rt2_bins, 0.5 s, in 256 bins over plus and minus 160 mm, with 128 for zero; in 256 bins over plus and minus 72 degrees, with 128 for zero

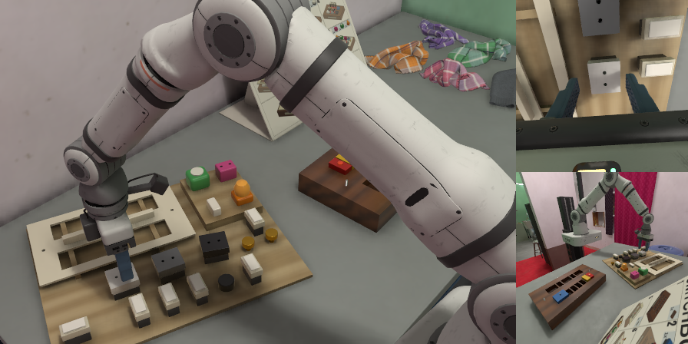R 615 216 77, -1 0 -100, -96 27 1, 59. Base. Camera -36 465 788, 59 -51 -62, -66 -75 -1

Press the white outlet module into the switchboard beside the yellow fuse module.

0 128 131 121 128 128 128 118 128 128 128
